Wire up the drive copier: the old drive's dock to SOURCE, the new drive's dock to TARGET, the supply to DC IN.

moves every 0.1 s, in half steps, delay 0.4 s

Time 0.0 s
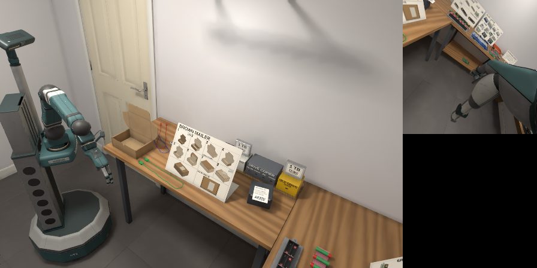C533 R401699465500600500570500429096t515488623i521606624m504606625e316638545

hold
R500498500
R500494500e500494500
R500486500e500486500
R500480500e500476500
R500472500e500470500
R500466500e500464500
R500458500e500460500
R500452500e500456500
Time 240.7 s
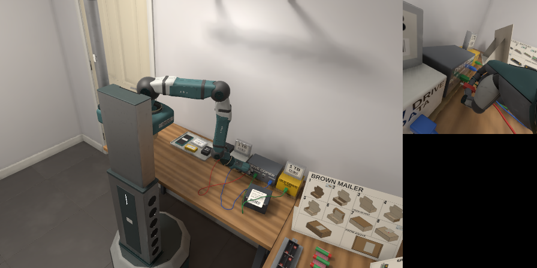C533 R582737521541588525583475450002t518534606i518557608m507545564e530611520

Rm500500501
hold
R500500500
hold
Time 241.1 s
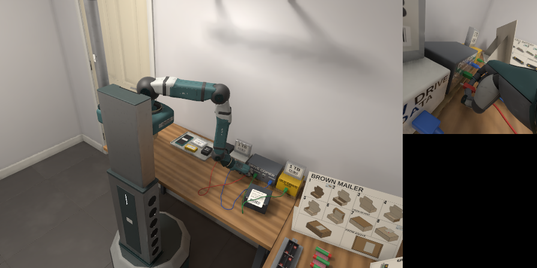C533 R583741522540588525583476451002t518534606i518557608m507545563e530615521

hold
R506500508502500503500
R513502515
R513502515502498503500
R507502510
R504498505
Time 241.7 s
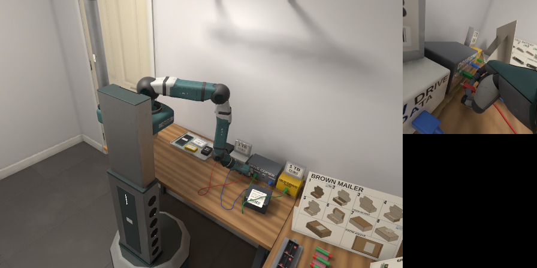C533 R583741522540588525583476451002t518534606i519557608m507545564e530615521

R504498505502500499500
R504500505
R504500505
R502500503t501503499
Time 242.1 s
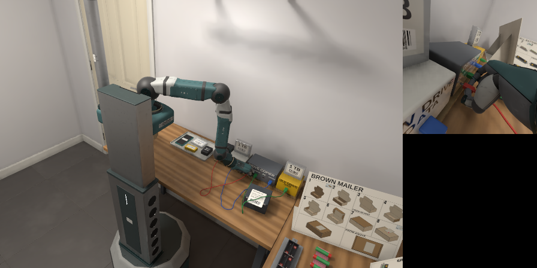C533 R585741525538588527584479451002t518534606i519557608m507545564e530615522

Rt501504498i501495497
Ri501494497m500500499
Rt501505497i501493496
Rt501506497i501492496
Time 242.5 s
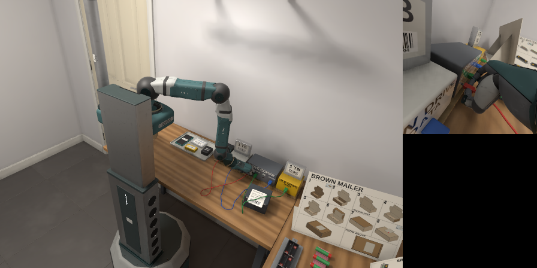C533 R585741525539588528584479451002t518534606i519557608m507545564e530615523

Rt501507497
Rt502509496i502490494
R501500502t502514493i503486491
R504500505500500500500t502515492i503485490
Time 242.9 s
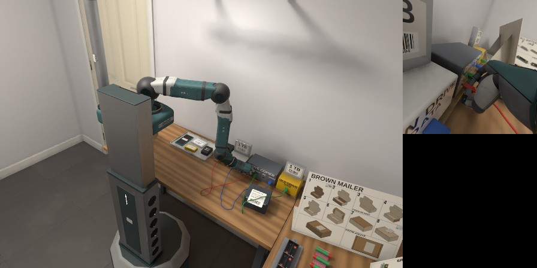C533 R585741526539588528584479451002t518534606i519557608m507545563e530615523

R505500506t502516492i503484490
R506500508501500502500i503484490
R504500509
R505500511500498500500
